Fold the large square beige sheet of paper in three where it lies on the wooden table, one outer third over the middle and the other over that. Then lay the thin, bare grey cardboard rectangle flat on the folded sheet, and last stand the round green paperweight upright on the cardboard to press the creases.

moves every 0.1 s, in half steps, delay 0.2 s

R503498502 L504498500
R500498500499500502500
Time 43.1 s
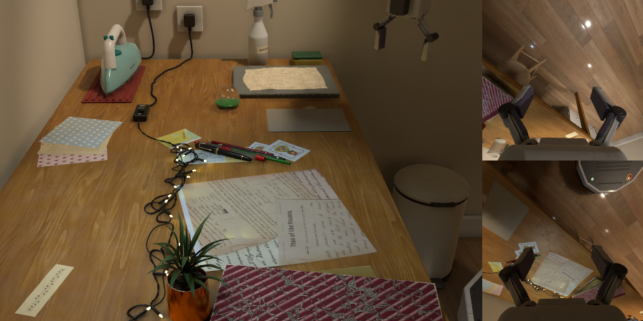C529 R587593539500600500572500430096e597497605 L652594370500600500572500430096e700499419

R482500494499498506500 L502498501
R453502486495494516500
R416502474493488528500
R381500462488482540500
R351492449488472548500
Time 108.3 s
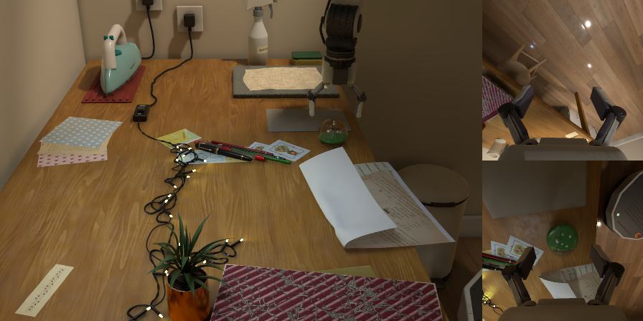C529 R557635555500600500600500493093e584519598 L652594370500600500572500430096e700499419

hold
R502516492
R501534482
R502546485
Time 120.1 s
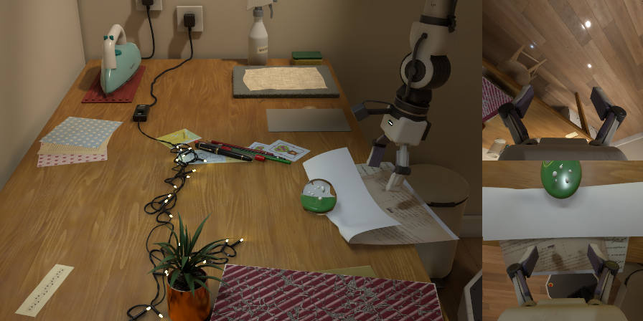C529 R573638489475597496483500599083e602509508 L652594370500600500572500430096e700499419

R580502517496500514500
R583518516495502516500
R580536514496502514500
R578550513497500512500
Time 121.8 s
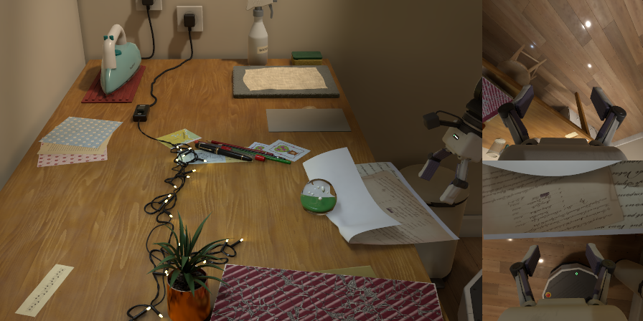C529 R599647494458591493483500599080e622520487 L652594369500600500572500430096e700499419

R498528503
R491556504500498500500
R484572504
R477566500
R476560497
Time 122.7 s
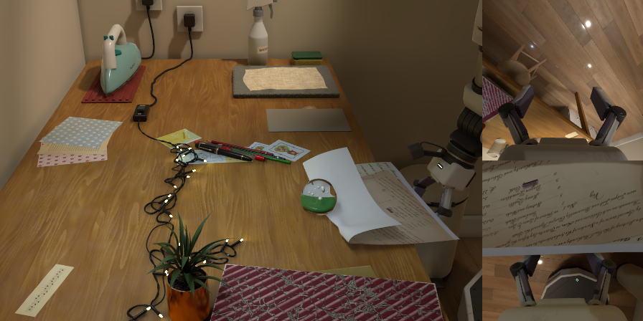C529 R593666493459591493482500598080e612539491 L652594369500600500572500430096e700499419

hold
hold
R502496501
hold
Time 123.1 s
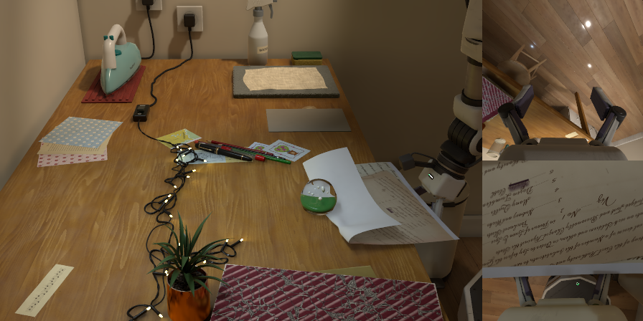C529 R591669493459591493482500598080e610541492 L652594369500600500572500430096e700499419

hold
R497488501
R493476500501500498500
R492458502509500493500
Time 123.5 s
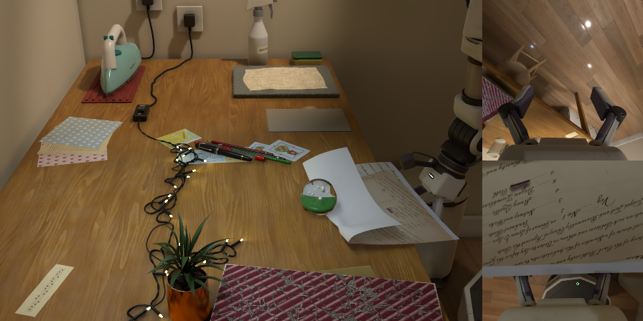C529 R591668493459591492482500598080e610540492 L652594369500600500572500430096e700499419

R496448507516500489500
R499450506517502482500
R503460506514502476500
R501468505511502474500
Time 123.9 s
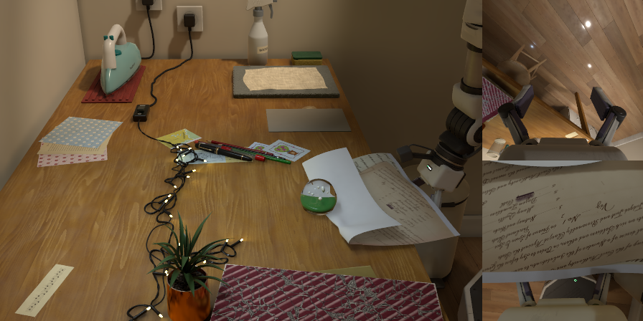C529 R590661494463593498482495598080e610531493 L652594369500600500572500430096e700499419

R501472505510502476500
R502478504508502482500
R505482503506502485500
R504486505504502486500
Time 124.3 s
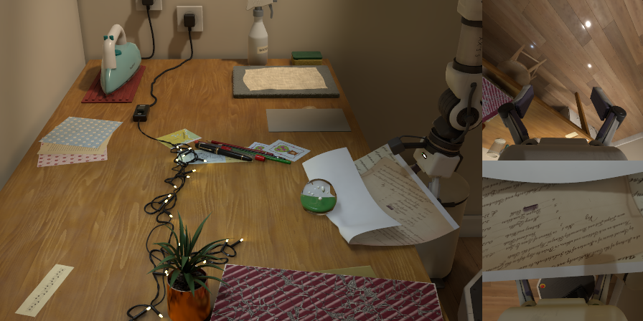C529 R589655494478597505483490598080e608523497 L652594369500600500572500430096e700499419

R502486504501502487500
R502488504500500488500
R502488504500500488500
R502490504500500488500
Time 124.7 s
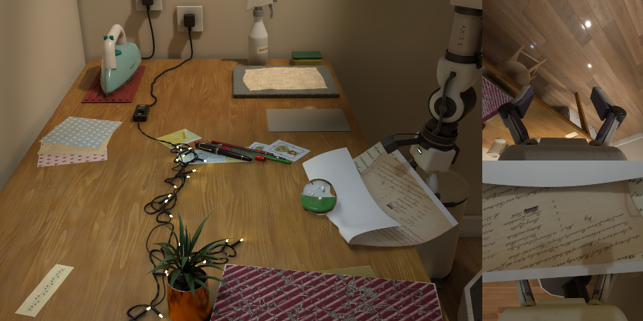C529 R589653494486599508483490598080e606521499 L652594369500600500572500430096e700499419

R502490504500502488500
R500488504500502488500
R500486504499500486500
R499480502500500481500
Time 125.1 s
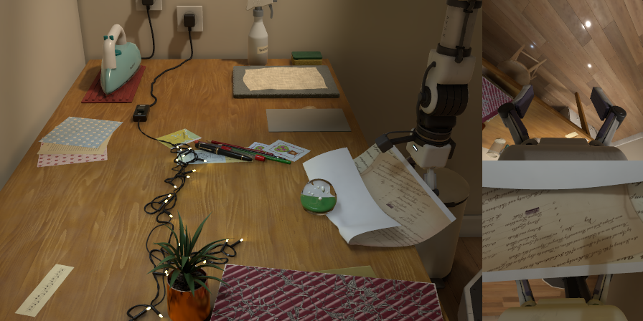C529 R589651493493599508483491598080e604519502 L652594369500600500572500430096e700499419

R497476501498500476500
R490470497498502471500
R487470495498502468500
R483470493498502468500
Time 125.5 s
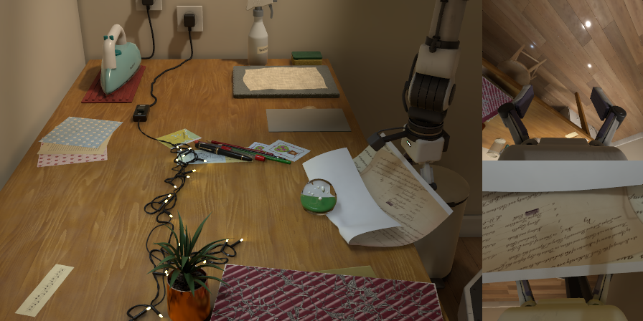C529 R588647493506600507482494598080e600517507 L652594369500600500572500430096e700499419

R483470493497500470500
R489480496498500480500
hold
hold
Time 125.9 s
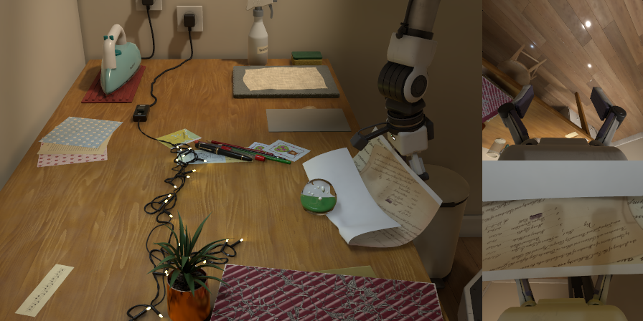C529 R585642492525597505482499598080e595517513 L652594370500600500572500430096e700499419

hold
hold
hold
R503498502
hold
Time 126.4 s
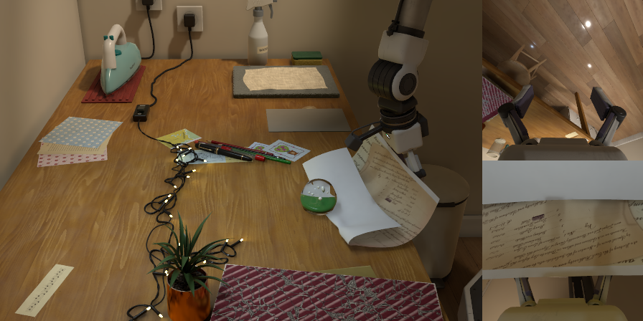C529 R584641492527596505482500598080e595518513 L652594370500600500572500430096e700499419

hold
hold
R491494499500500496500
R479488497500500493500
R470486496502500489500
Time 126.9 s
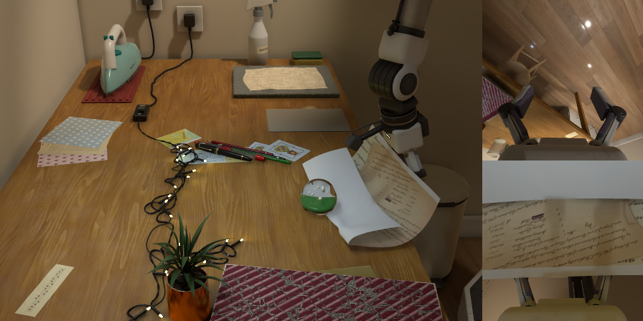C529 R584641492529596505483500598080e595518513 L652594370500600500572500430096e700499419

R470486496502500492500
R468492495
R466498494498500503500
R465504493499500506500
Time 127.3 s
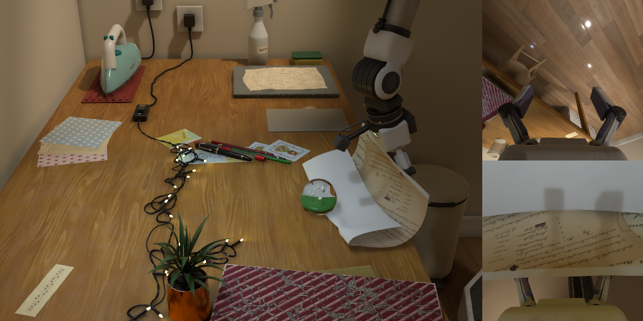C529 R578639491533594506483500598080e593520515 L652594370500600500572500430096e700499419

R464506495498500511500
R462508494497500521500
R464510495493500531500
R477506496494500526500
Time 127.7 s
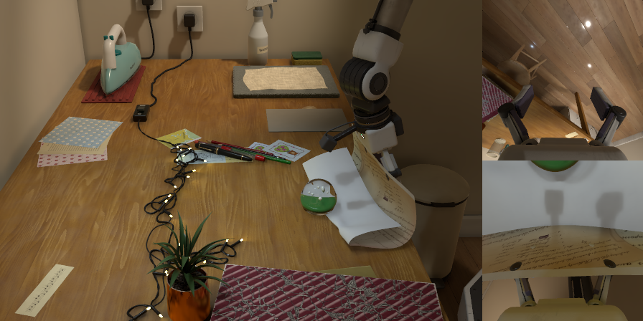C529 R571640490527596505482500598080e592522516 L652594370500600500572500430096e700499419

hold
hold
R503500499
hold
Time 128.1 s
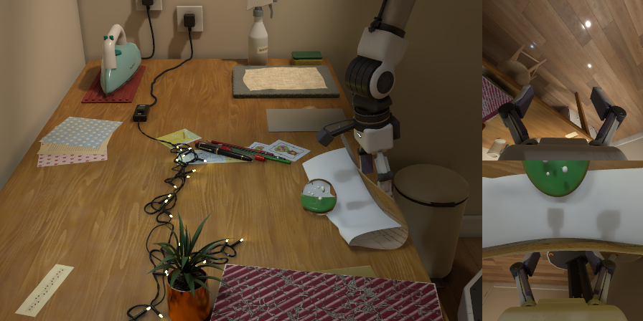C529 R568641489516599502482500598080e592521515 L652594370500600500572500430096e700499419

hold
hold
R497504501499500509500
R491512499497500517500
R488516500496500523500
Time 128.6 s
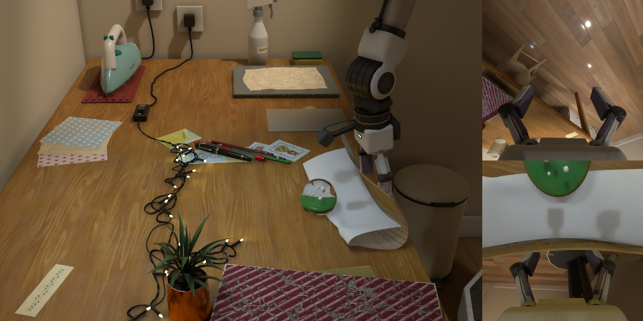C529 R568642489514599502482500598080e592521515 L652594370500600500572500430096e700499419

R489518498496500523500
R491516499497500517500
R493514500
R493514500
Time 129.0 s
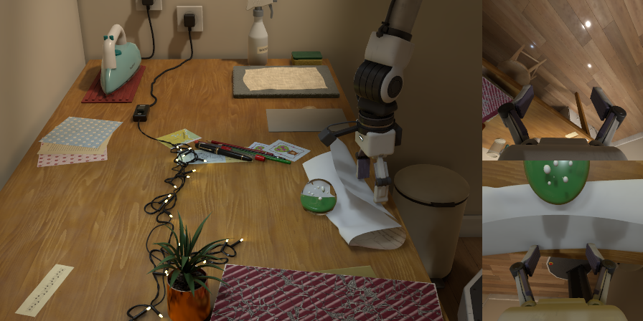C529 R565645488502600500482500598080e593521514 L652594370500600500572500430096e700499419

R494514499
R496508500
hold
hold
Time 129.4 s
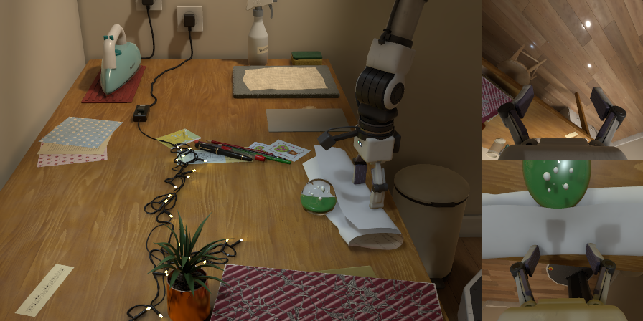C529 R564648488500600500482500598080e593524513 L652594370500600500572500430096e700499419

R502500501
hold
hold
hold
R500506500
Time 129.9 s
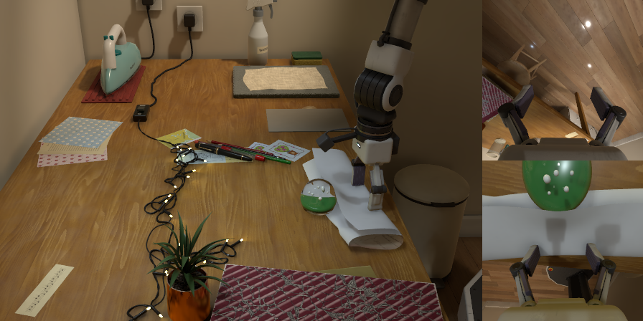C529 R564648488500600500482500598080e593524513 L652594370500600500572500430096e700499419

R496514500
R496518500
R496518500
R499518502
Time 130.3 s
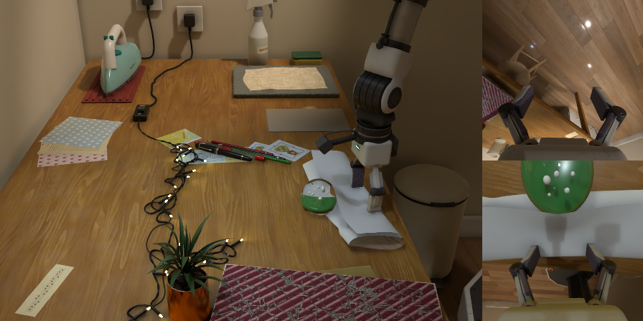C529 R563650488500600500482500598081e593526513 L652594370500600500572500430096e700499419

R501514503
hold
R503504502
hold
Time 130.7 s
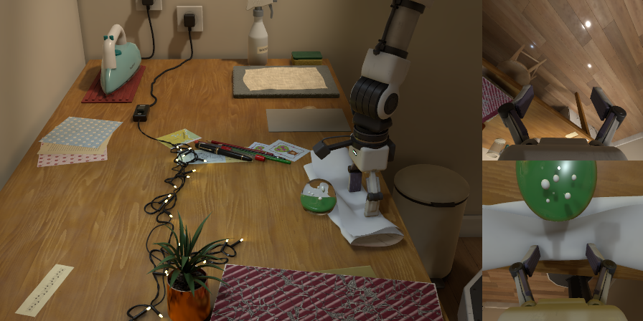C529 R562651488500600500482500598081e592528513 L652594370500600500572500430096e700499419

hold
R505490503
R510474503
R523454504
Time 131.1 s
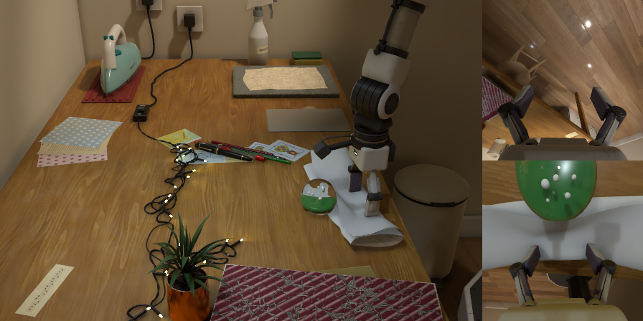C529 R562651488500600500482500598081e592527513 L652594370500600500572500430096e700499419

R539442509
R552438510
R560442505498500499500
R553456469492500498500
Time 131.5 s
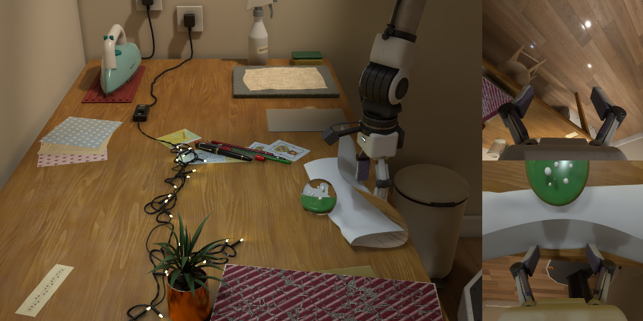C529 R568642489500600500482500598080e595517514 L652594370500600500572500430096e700499419

R544468429486500496500
R537478399482500494500
R534480395482500494500
R524486428486500496500
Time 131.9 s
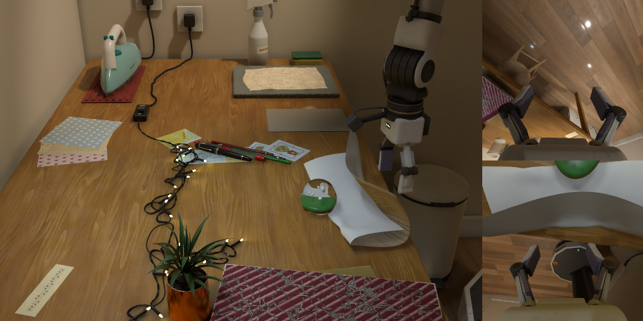C529 R577635476501600492483508598080e602510508 L652594370500600500572500430096e700499419

R512492468
R503496495
hold
hold
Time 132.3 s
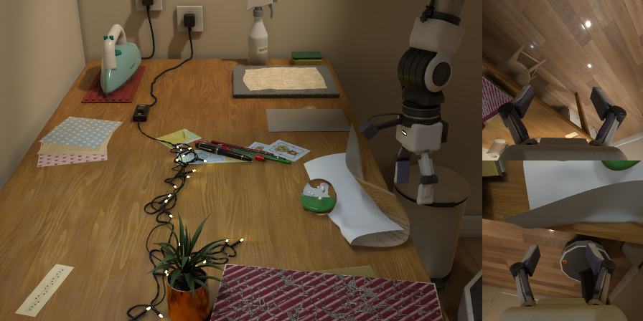C529 R580634470502599487483513598080e605510504 L652594370500600500572500430096e700499419

hold
R481516496498500499500
R462532494496500500500
R456538495
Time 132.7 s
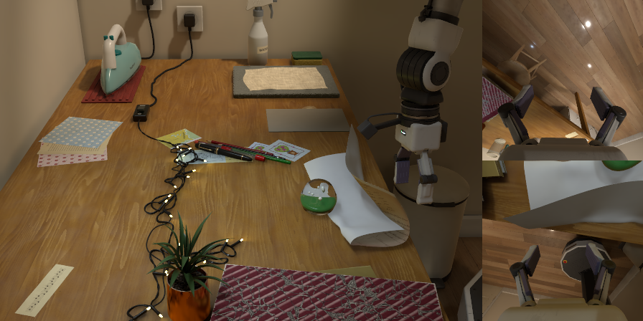C529 R579634469502599487483513598080e605511504 L652594369500600500572500430096e700499419

R467530497
R480520498
R485518498497500501500
R485518498
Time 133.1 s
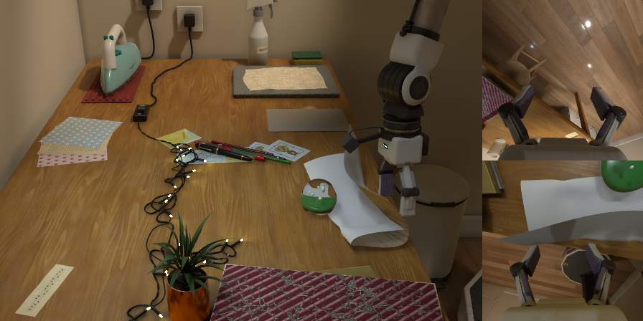C529 R572641468503599485483515597080e600519505 L651594370500600500572500430096e700499419

R485522498
R487522499
R488522497
R489526498502500501500
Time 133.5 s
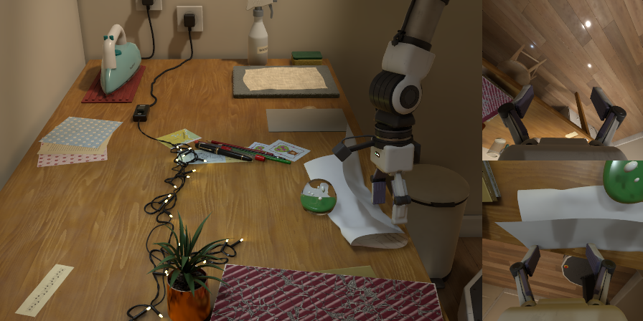C529 R569645467503599484483516597080e599524505 L652594370500600500572500430096e700499419

R489526498
R493520500502500501500
hold
hold
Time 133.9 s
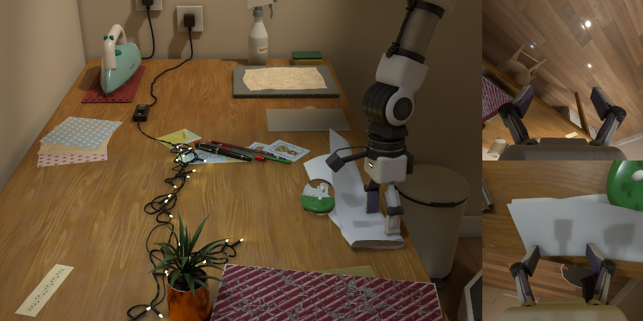C529 R566649467503599486483515597080e598530505 L652594370500600500572500430096e700499419

hold
hold
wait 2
R501504498506500501500
R501510498514500504500
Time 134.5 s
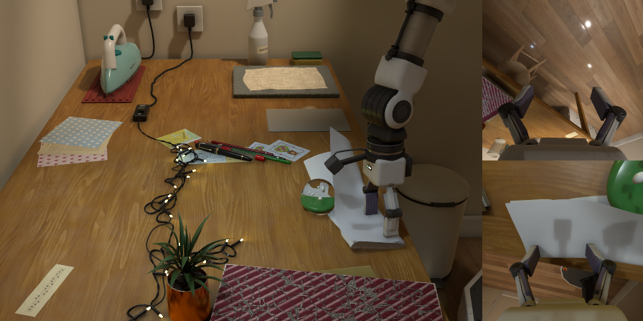C529 R566650467503599486483514597080e598530505 L652594370500600500572500430096e700499419

R501514498520498505500
R500514500520500505500
R499510502514500504500
R499506502
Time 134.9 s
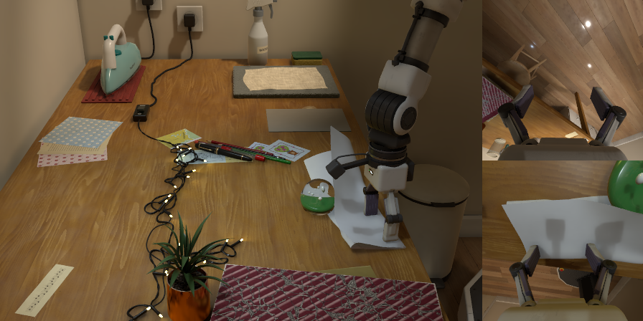C529 R566651467501600497483503598081e600534502 L652594370500600500572500430096e700499419

hold
hold
R501502503
R503492502
R508476502
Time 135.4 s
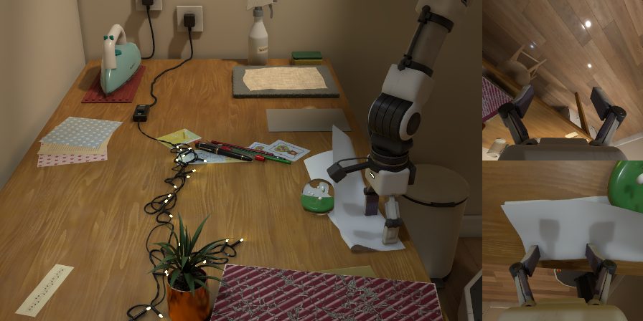C529 R566651467500600500483500599081e601534501 L652594370500600500572500430096e700499419

R525452505
R539436513
R543440533
R534454553
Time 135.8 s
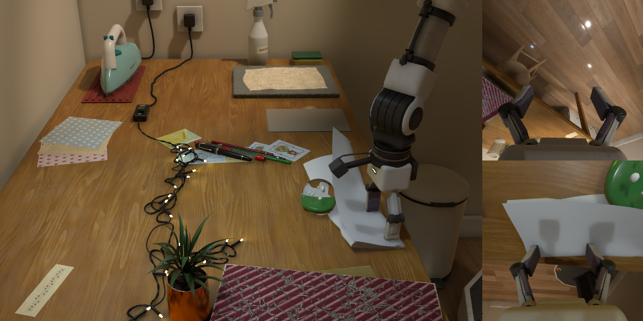C529 R570645467500600499483501598080e603525501 L651594369500600500572500430096e700499419

R526466566
R520472572503500499500
R510478585507500500500
R498486601515500502500
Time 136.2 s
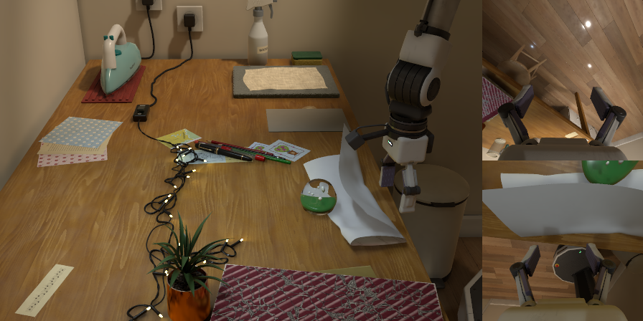C529 R575638476499600499483501598080e602513505 L652594369500600500572500430096e700499419

R491490611520500502500
R486492615521500503500
R486492615520500502500
R487494608519500504500
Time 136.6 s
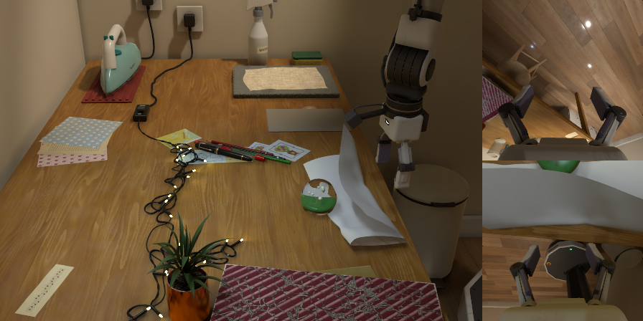C529 R574635497499600509482491598080e597508516 L652594370500600500572500430096e700499419

R492496577514500504500
hold
hold
hold
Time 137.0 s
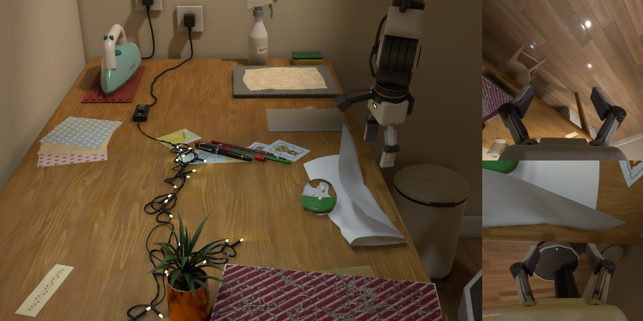C529 R572635512497599516482484597080e592507525 L652594370500600500572500430096e700499419

R502498501
R490506501
R469522498
R459532495
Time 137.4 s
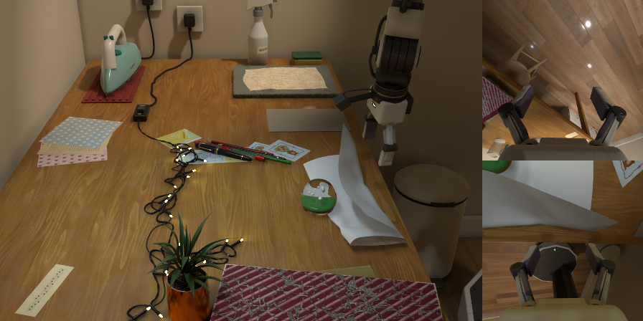C529 R572635512497598518482482597080e592508524 L652594369500600500572500430096e700499419

R465530493502500501500
R475522495
R481516496
R483516497
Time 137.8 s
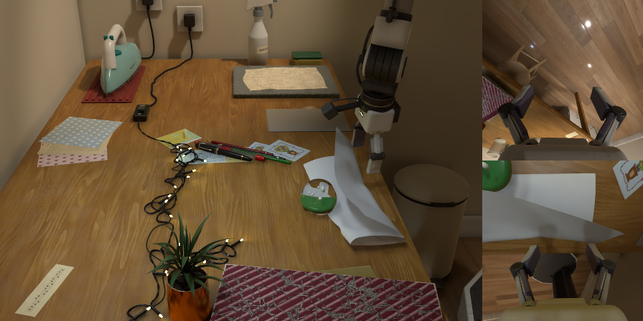C529 R565640511497598518482482597080e589515523 L651594370500600500572500430096e700499419

R485518498
R487522499
R487522499
R488524500497500501500
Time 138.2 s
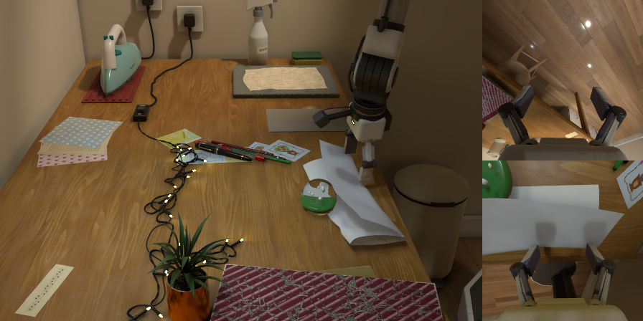C529 R562644510497598518482481597080e588519522 L652594370500600500572500430096e700499419

R487524499493500500500
R491524499489500498500
R495520501483500497500
R499516502479500497500
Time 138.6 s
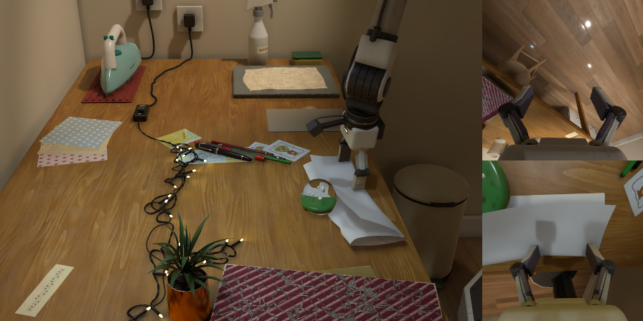C529 R559649510497599516482484597080e587524523 L652594370500600500572500430096e700499419

R501514503476502497500
R499512502480502498500
hold
hold
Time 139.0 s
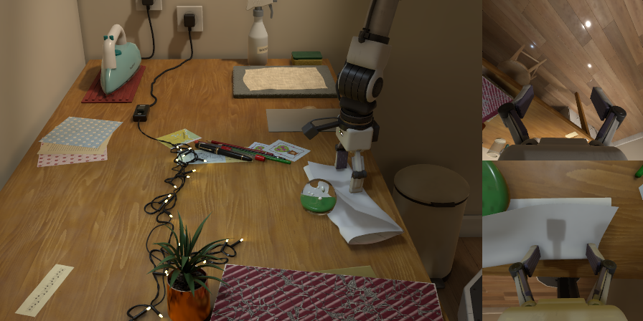C529 R558651509500600503482497598081e584525529 L652594370500600500572500430096e700499419

hold
R505490503
R510474503
R522448506500500500500
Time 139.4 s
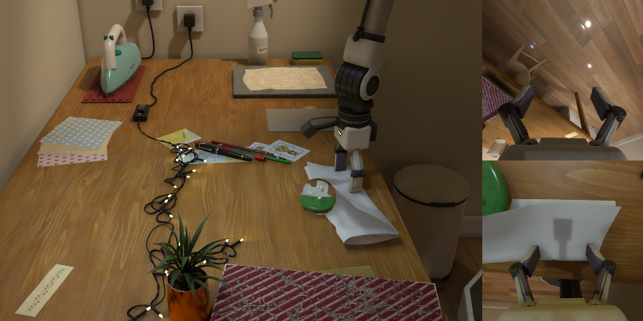C529 R558651509500600500482500598081e584525530 L652594369500600500572500430096e700499419

R530426504500500500504
R520420489
R502428469500500500506
R487436455
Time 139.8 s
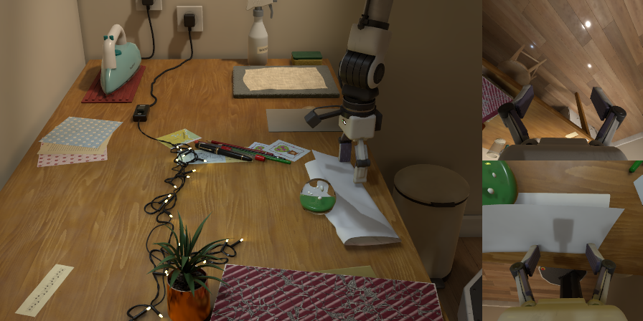C529 R562640510500600499482501598084e585514533 L652594370500600500572500430096e700499419

R478444450
R454462440500500504500
R432484430499502509503
R416500422497502512500
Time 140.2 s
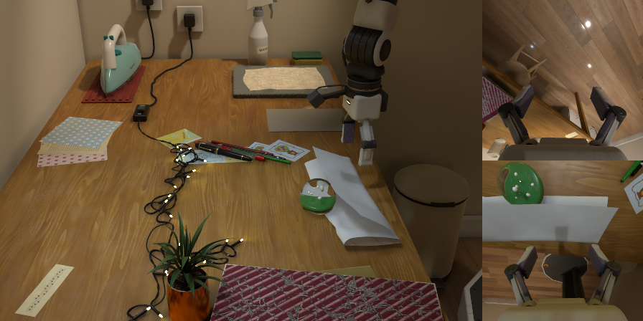C529 R559631502500600500482500598089e589508529 L652594369500600500572500430096e700499419

R417502424497502512500
R444500449497500510500
R476498477
hold
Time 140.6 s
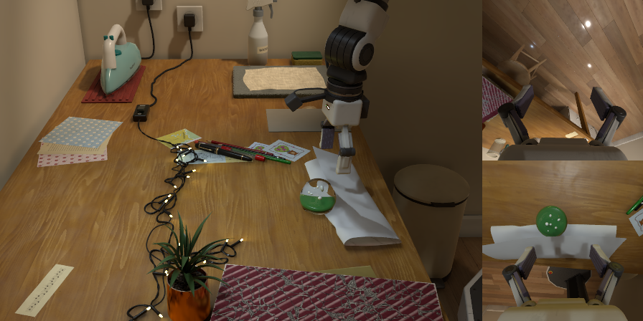C529 R543630488494600499483500599092e590518520 L652594369500600500572500430096e700499419

hold
hold
R492538490
R485572482
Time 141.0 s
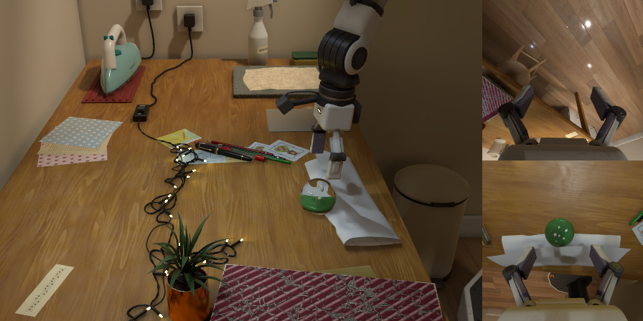C529 R542630486492600498483501599092e590518520 L652594370500600500572500430096e700499419

R489582484
R497562494
R504546500
R506540501
